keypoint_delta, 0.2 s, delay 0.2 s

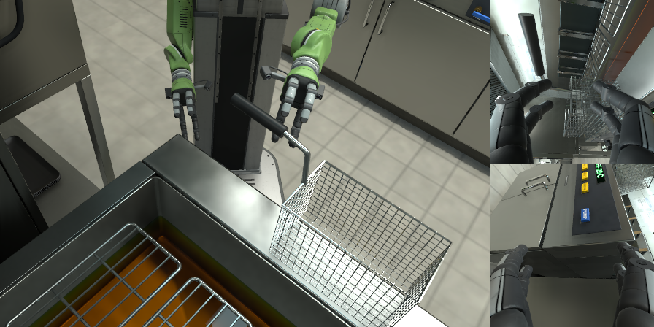R -83 906 861, 19 24 -95, -11 -96 -26, 126, tips 18 -74 147, 18 74 147, -18 74 147, -18 -74 147. L 139 587 572, -25 5 -97, -8 99 7, 60, tips 18 38 146, 18 -38 146, -18 -38 146, -18 38 146. Camera 1694, 7 78 63, 100 -9 0

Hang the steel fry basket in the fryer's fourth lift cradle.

R500499502499501501499502500 L484453503493505503494496502t500500500i500500500m500500500r500500500
